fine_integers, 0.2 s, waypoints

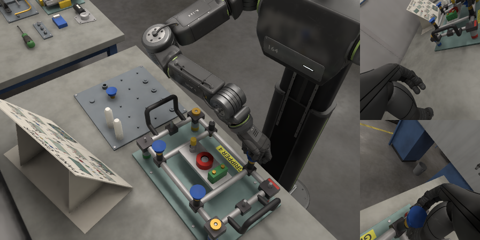R 345 73 150, 0 0 -100, -24 97 0, 31, tips 13 17 104, 20 60 106, 5 62 106, -8 34 53, -18 33 48. L 435 508 234, 0 0 -100, -64 77 0, 32, tips 12 -17 104, 20 -61 106, 5 -62 105, -8 -34 55, -18 -33 50. Base. Camera 891 315 943, -47 -46 -76, -71 70 1
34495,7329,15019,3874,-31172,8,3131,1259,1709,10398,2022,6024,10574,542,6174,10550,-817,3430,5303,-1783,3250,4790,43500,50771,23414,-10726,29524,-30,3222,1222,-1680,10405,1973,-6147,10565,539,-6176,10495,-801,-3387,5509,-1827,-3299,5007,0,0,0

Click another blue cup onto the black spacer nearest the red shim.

34501,7296,15399,3880,-31175,3,1645,1260,2110,10417,1985,5672,10519,537,5861,10448,-819,3434,5145,-1779,3349,4617,43484,50778,23415,-10726,29515,-15,3222,1222,-1680,10405,1973,-6147,10565,540,-6176,10495,-801,-3387,5509,-1827,-3299,5007,-1,-8,-2
